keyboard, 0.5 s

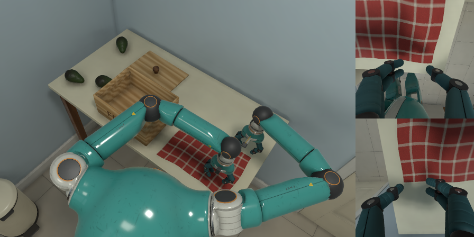R 353 1044 583, 0 100 0, -82 0 58, 46, tips 0 -32 146, 12 31 147, -12 31 147. L 217 1035 445, -1 100 0, 82 1 -58, 46, tips 0 32 146, 12 -31 147, -12 -31 147. Base. Camera 1135, 5 82 57, 100 -6 0

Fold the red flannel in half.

R> d2 f13 e1 L> d20 f20 s14 e1
